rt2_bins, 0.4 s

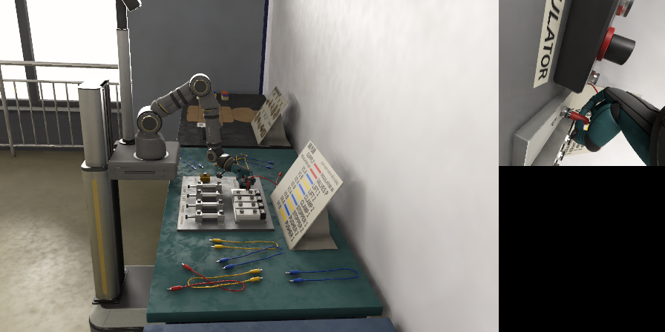R 483 -140 56, 21 -87 -45, 98 21 6, 0, tips 14 29 90, 16 46 92, 5 38 53. Base. Camera 285 -1752 832, 11 92 -39, 99 -10 6

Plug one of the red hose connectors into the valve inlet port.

0 128 128 126 128 128 128 254 128 128 128 128 128 128 128 128 128 128 128 128
